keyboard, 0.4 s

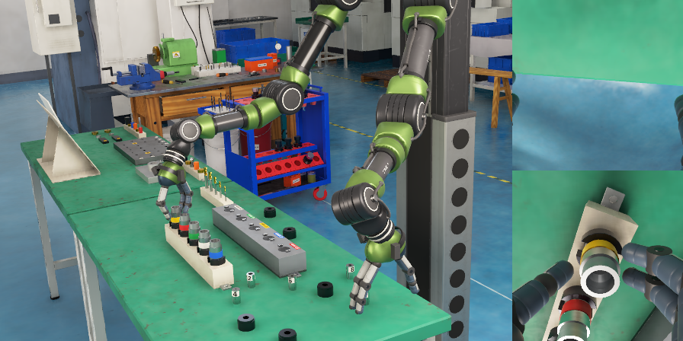R -278 681 1868, 0 100 0, 62 0 78, 40, tips 0 -29 145, 12 28 146, -12 28 146. L 233 694 1305, 0 100 0, 90 0 43, 126, tips 0 75 145, 12 -74 147, -12 -74 147. Base. Camera 781, -2 29 96, 100 6 0

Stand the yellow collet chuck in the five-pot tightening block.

R> w1 x2 thumb 0 3 0 index 0 -2 0 middle 0 -2 0
